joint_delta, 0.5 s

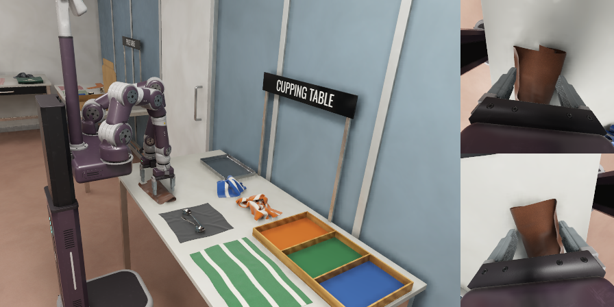R joints -27 19 73 78 1 9 -63, 318 -54 51, 0 1 -100, -100 1 0, 84. L joints -18 59 5 130 -1 -13 -71, 311 107 52, -1 0 -100, 100 -1 -1, 81. Torso joints 804. Base. Camera -288 -1559 885, 52 78 -36, 84 -53 6

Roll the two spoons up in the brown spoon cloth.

R520587481426488503492505 L514558492420507526480505 B500500500
